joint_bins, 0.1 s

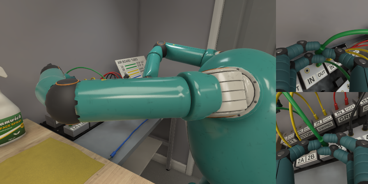R joints 116 31 -100 115 -151 93 54, 543 27 975, 91 1 -41, -15 -92 -37, 0, tips 0 -10 130, 12 10 131, -12 -2 126. L joints 89 60 -65 73 -66 28 -94, 738 136 1028, 63 -65 -43, -52 -76 39, 0, tips 0 9 130, 12 -11 132, -12 -1 127. Torso joints 442. Base. Camera 62 621 1262, 44 -83 -33, -88 -48 3

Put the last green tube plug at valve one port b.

128 128 128 128 128 128 128 1 128 126 130 128 130 130 128 130 129 123 125 130 126 128 126 123 0 128 128 128 128 128 128 128 128 128 128 128 128 128
